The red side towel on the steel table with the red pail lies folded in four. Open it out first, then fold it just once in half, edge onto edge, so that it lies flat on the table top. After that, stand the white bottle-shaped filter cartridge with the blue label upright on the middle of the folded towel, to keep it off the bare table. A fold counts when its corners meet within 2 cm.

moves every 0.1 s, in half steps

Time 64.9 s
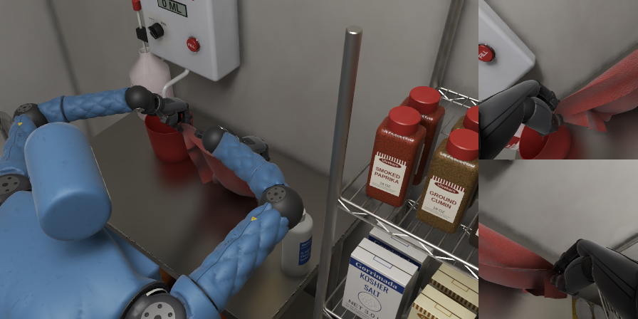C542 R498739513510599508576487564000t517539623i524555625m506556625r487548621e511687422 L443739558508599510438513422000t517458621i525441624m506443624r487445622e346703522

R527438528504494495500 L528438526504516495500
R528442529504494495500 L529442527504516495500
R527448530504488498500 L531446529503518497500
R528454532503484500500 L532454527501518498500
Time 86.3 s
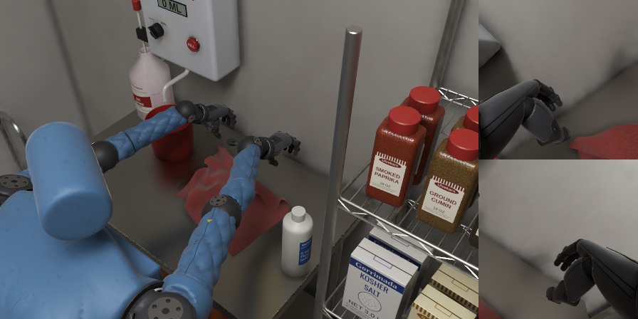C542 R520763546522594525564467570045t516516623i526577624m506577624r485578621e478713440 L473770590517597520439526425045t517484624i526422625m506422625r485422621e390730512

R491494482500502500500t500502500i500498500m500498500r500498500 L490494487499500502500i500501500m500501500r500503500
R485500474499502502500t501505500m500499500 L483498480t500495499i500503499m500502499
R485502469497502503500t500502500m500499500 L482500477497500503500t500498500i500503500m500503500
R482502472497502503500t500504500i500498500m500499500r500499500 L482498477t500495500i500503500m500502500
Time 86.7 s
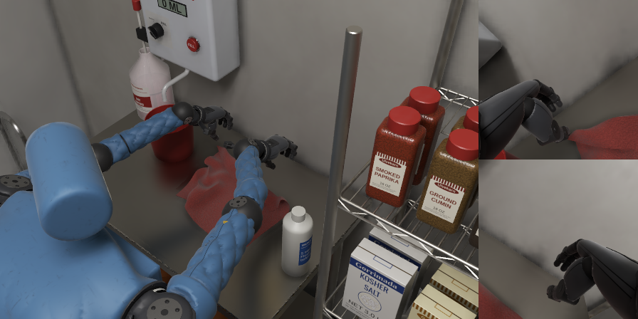C542 R517764542521595523565469569040t517519623i526576624m506576624r485576621e490710436 L470770586515597519438524425040t517481623i526425625m506424624r485425621e385732513

R475502468496504505500t500499500i500499500 L476498472497500503500t500499500i500501500m500500501
R457510451494506508500 L461504457493500505500t500501500m500501500
R446514434492508509500e545496478 L448506441492500506500t500502500m500501500
R441518427491508511500e540502474 L440506431492500506500i500499500m500500499
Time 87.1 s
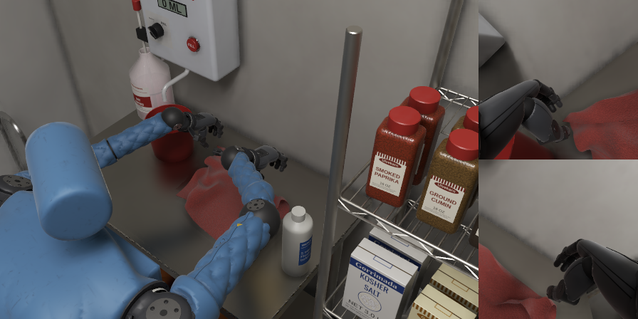C542 R507767531517597518570475567040t517519623i526575624m506575624r485576621e500707431 L461772576512598515438519424039t517481623i526426624m506425625r485425621e374738513

R437520426490508512500 L439508430491500508500
R437520426488508511500 L437508432491500508500
R438520427488508511500 L439508430491500508500
R438520427488510511500 L439510430489500509500
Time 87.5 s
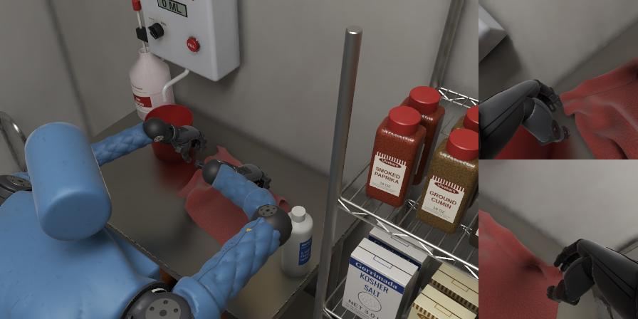C542 R493772515510599510576486563040t517518623i526575624m506575624r485576621e506707427 L447774561506599509437511423040t517482623i526425625m506424624r485425621e357743511

R438522427488510511500 L440510431488500508500
R439522430488508511500 L442508435489500507500
R443518434490508512500 L446506439491500508500
R454514446492506509500 L456506450494500508500
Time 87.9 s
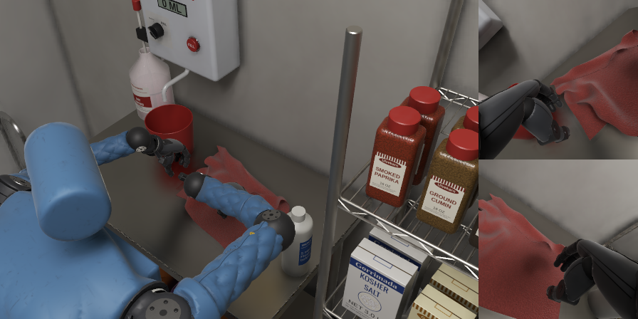C542 R481776502503600503580495559040t517518623i526575624m506575624r485576621e508709426 L435776549502600503437503423040t517482623i526425625m506424624r485425621e344744509

R468510460493504505500 L468504463496500505500e470492498
R484506479495502503500 L485500480496500502500
hold
hold
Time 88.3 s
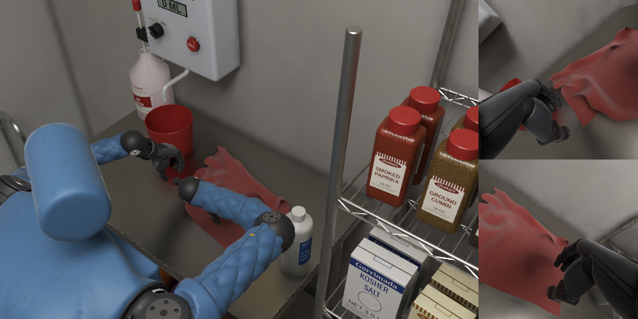C542 R477778497501600500581500558040t517518623i526575624m506575624r485576621e508711425 L431777544500600500437500422040t517482623i526425625m506424624r485425621e340742509

hold
hold
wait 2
R501498498
hold
